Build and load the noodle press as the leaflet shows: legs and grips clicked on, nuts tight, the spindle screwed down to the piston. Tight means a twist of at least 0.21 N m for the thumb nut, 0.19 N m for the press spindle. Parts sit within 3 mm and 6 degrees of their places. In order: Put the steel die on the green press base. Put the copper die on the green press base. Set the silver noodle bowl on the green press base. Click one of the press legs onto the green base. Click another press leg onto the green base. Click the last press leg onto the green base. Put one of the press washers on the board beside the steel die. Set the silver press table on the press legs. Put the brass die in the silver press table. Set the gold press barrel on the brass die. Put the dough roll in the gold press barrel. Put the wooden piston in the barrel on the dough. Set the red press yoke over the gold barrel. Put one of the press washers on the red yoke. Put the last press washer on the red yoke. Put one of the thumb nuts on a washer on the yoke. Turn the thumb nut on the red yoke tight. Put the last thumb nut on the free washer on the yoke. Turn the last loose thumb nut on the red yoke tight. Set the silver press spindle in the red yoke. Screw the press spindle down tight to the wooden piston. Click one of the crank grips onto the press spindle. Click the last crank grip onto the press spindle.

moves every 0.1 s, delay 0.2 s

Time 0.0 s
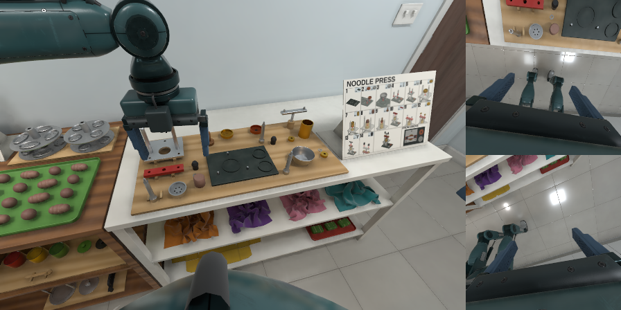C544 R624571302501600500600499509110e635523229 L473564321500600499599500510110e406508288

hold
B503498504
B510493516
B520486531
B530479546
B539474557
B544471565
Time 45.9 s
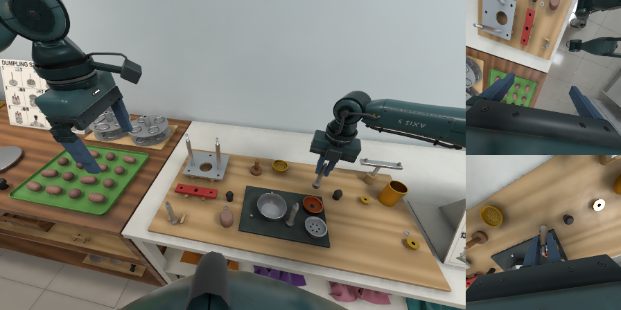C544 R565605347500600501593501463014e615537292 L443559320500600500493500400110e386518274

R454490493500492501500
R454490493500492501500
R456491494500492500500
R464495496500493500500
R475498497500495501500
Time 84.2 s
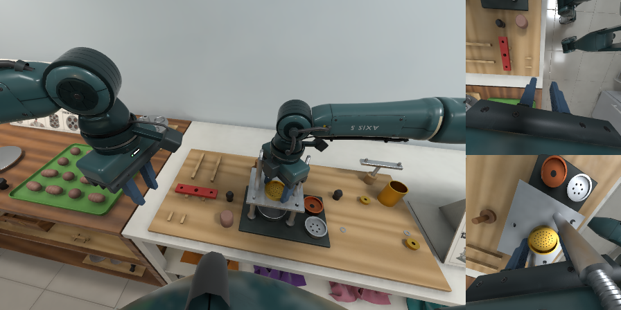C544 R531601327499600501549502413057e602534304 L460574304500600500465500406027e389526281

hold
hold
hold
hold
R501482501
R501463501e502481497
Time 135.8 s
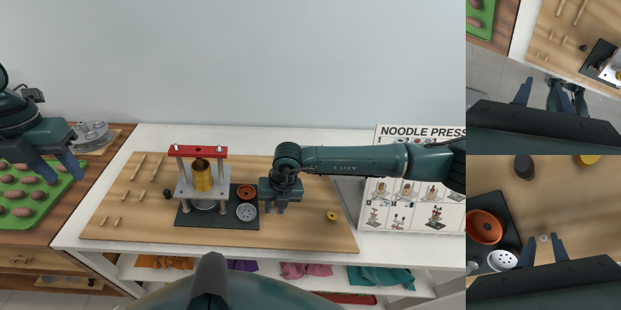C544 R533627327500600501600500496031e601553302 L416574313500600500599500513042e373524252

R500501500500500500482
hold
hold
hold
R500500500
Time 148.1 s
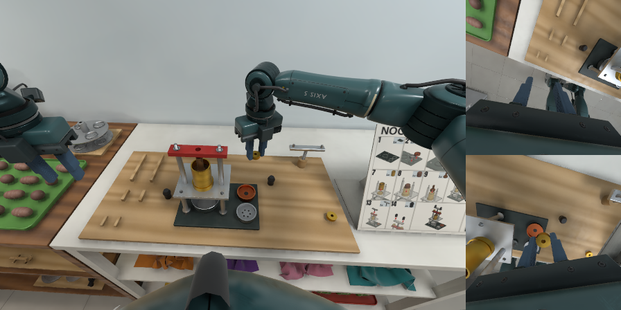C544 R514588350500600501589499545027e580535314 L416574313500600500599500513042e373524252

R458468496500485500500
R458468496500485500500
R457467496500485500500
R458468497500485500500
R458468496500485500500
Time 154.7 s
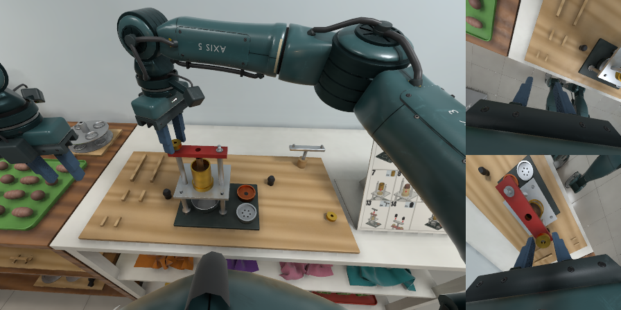C544 R470567334499600501483501402035e542519312 L416574313500600500599500513042e373524252

R500500500500441500500
R500500500500441500500
R500500500500442500500
R499500500500442500500
R499501500500441500500
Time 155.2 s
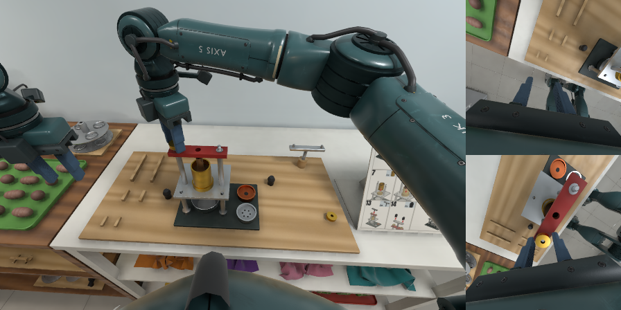C544 R470567334499600501573501431035e542521313 L416574313500600500599500513042e373524252

R500500500500441500500
R500500500500441500500
R500500500500442500500
R500500500500443500500
R500500500501453500500
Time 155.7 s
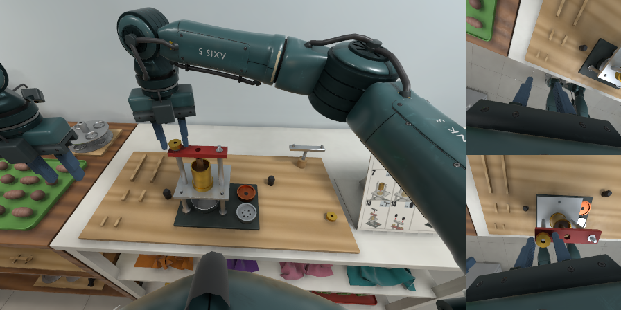C544 R470567334499600501595501532035e542523313 L416574313500600500599500513042e373524252

R500500500501469500485
R500500500500494500500
R500500500500519500500
R500500500500540500500
R500500500500552500500
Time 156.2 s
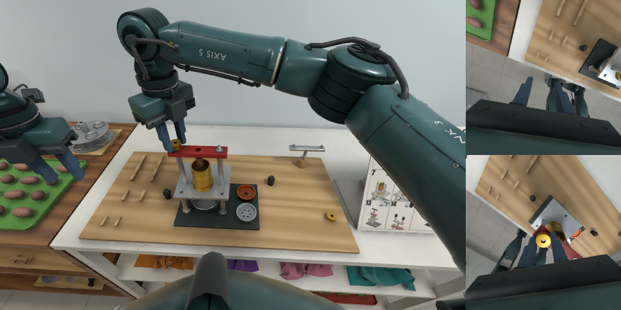C544 R470567334499600501571500570027e542524313 L416574313500600500599500513042e373524252

R500500500500558500500
R500500500500559500490
R500500500499559500500
R500500500500559500500e501492498
R500500500500558500500
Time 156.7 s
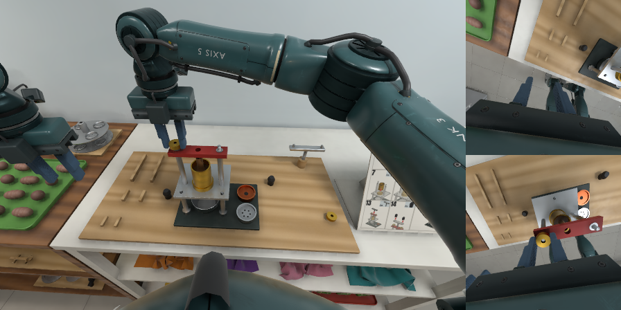C544 R470567334500600501597501474027e541523313 L416574313500600500599500513042e373524252

R501500500500558500500
R501500500500559500500
R501500500500559500500
R501500500500559500500
R501500500500559500500
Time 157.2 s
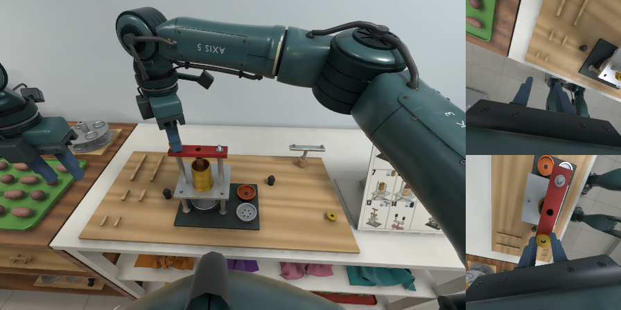C544 R470567334499600501522501403027e542519312 L416574313500600500599500513042e373524252

R501500500500559500500
R501500500500559500500
R501500500500559500500
R501500500500559500500
R501500499500559500500
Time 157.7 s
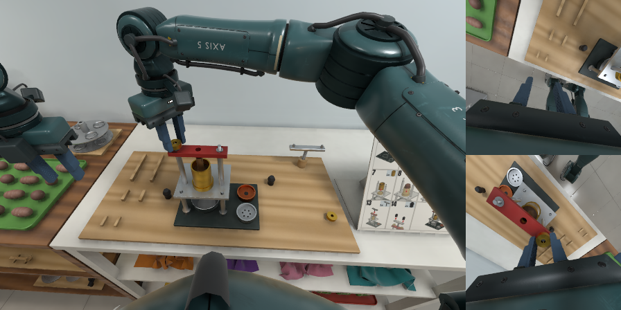C544 R470567334499600501424500435027e542517312 L416574313500600500599500513042e373524252

R501500499500559500500
R500500499500558500500
R500500499500558500500
R500500500500559500500
R500500500500557500500
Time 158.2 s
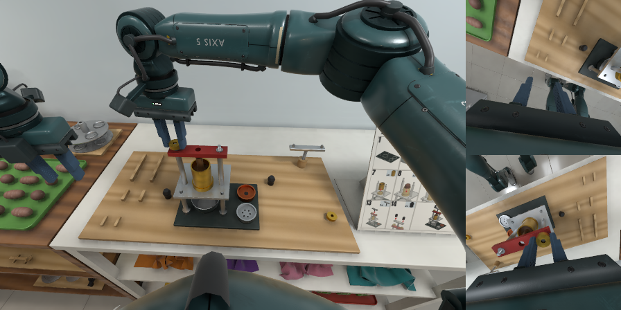C544 R470567334499600502407499538027e541513311 L416574313500600500599500513042e373524252

R500500500500546501500
R500500500500533501500
R500500500500519500500
hold
hold
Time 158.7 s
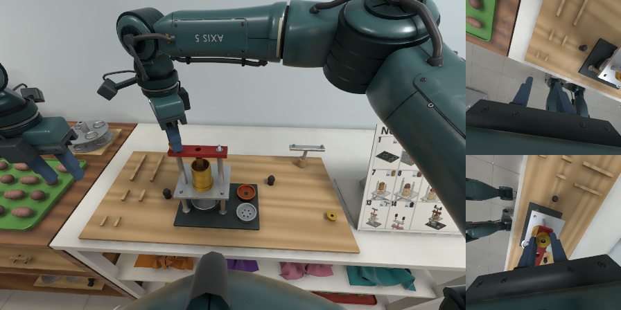C544 R470567334500600501457499590027e541511310 L416574313500600500599500513042e373524252

hold
R500500500500488500514
R500500500500473500508
R500500500500458500500
R500500500500448500500
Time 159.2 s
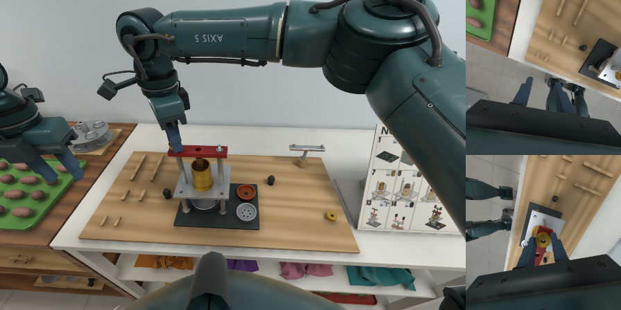C544 R470567334500600501447499585033e541511310 L416574313500600500599500513042e373524252

R500500500500443500500
R500501500500442500500
R500500500500441500500
R500500500500441500500
R500500500500441500500
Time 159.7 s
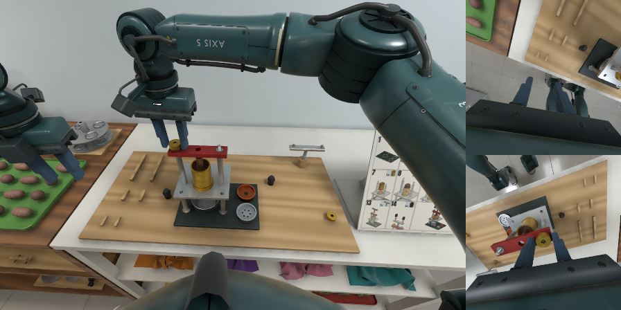C544 R470567334499600501400499491035e542515311 L416574313500600500599500513042e373524252

R500500500500442500500
R500500500500442500500
R500500500500441500500
R500500500500441500500
R500500500500441500500
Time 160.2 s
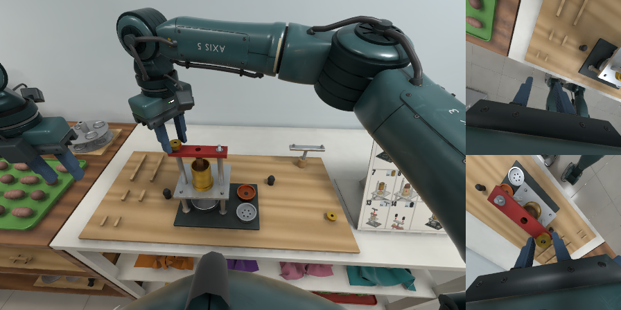C544 R470567334499600501462501408035e542519312 L416574313500600500599500513042e373524252

R500500500500441500500
R500500500500442500500
R500500500500441500500
R500500500500441500500
R500500500500442500500
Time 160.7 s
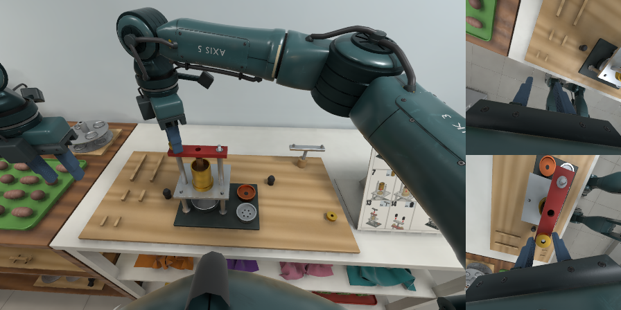C544 R470567334499600501565501424035e542521313 L416574313500600500599500513042e373524252

R500501500500442500500
R500500500500441500500
R500500500500441500500
R500500500500441500500
R500500500500443500500
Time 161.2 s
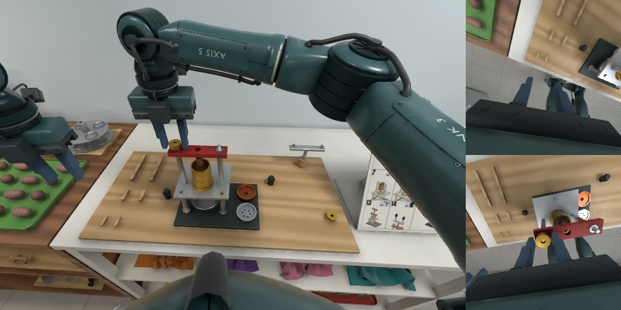C544 R470567334499600501598501522035e542523313 L416574313500600500599500513042e373524252

R500500500500454500500
R500500500500469500485
R500500500500494500500
R500500500500518500500
R500500500500539500500
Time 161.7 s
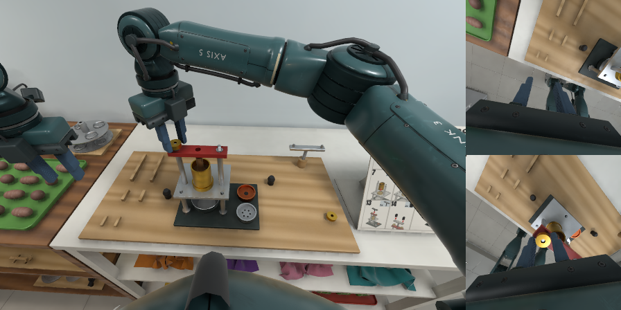C544 R470567334499600501563500577028e542524313 L416574313500600500599500513042e373524252

R500500500500553500500
R500500500500558500500
R500500500500559500490e500493499
R500500500500559500500
R500500500500559500500
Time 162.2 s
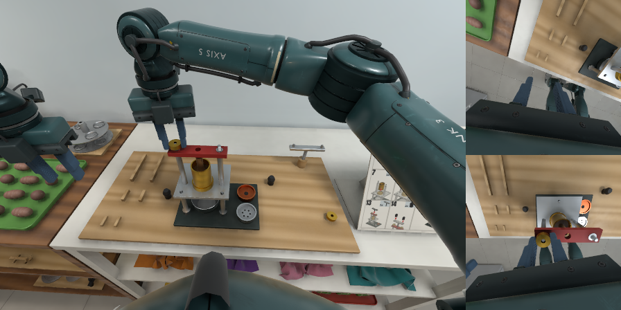C544 R470567334499600501600501497027e542522313 L416574313500600500599500513042e373524252

R500500500500559500500
R501500500500559500500
R501500500500559500500
R501500500500559500500
R501500500500558500500
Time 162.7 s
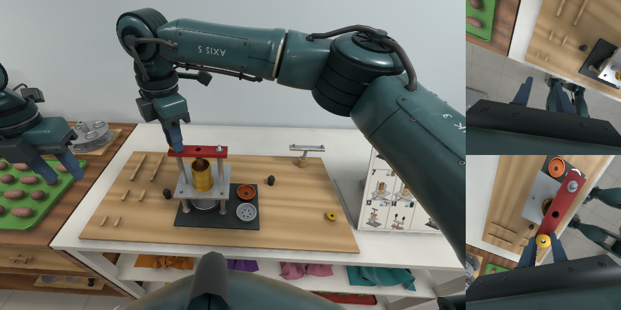C544 R470567334499600501543501410027e542520313 L416574313500600500599500513042e373524252

R501500500500558500500
R501500500500559500500
R501500500500559500500
R501500500500559500500
R501500500500559500500
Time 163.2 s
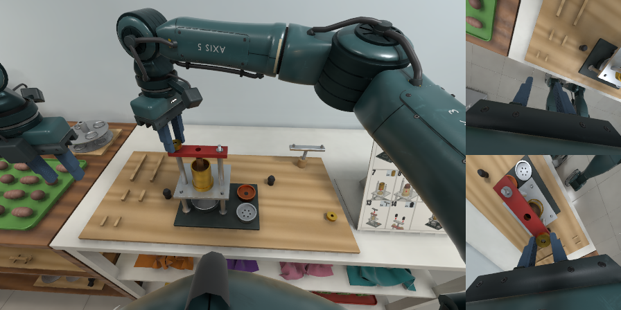C544 R470567334499600501440501420027e542518312 L416574313500600500599500513042e373524252

R501500500500559500500
R500500500500559500500
R500500500500559500500
R500500500500559501500
R500500500500558501500
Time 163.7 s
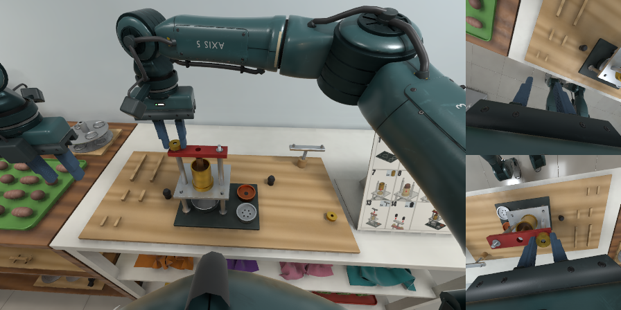C544 R470568334500600501400500506027e542516311 L416574313500600500599500513042e373524252

R500500500500556500500
R500500500500547500500
R500500500500532500514
R500500500500506500508
R500500500500481500500
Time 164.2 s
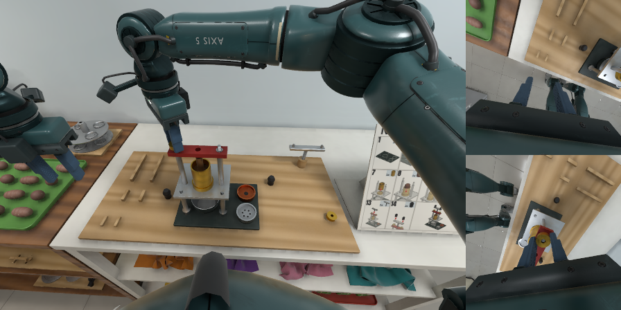C544 R470568334499600501448499586027e541512310 L416574313500600500599500513042e373524253

R500500500500460500500
R500500500500448500500
R500500500500443500500
R500500500500441500500
R500500500500441500500
